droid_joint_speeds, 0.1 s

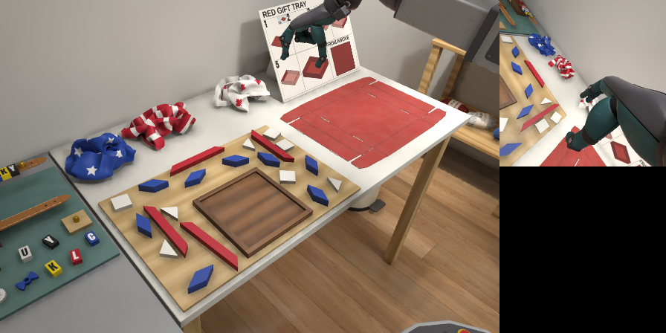R joints -16 97 135 11 -62 -19, 722 241 1076, 1 -1 -100, 84 54 0, 73, tips 15 3 122, 24 91 122, 6 91 123, -9 32 79, -18 32 70. Torso joints 701. Base. Camera -9 816 1492, 66 -40 -64, -49 -87 4

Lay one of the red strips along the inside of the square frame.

[0.11, -0.41, 0.165, 1.04, -0.30, -2.01, 0.40, 0.000, 0.022, 0.000, 0.000, -0.038, -0.004, 0.000, -0.039, 0.000, 0.000, 0.000, 0.000, 0.000, 0.000, 0.000, 0.000, 0.000, 0.000, 0.00]
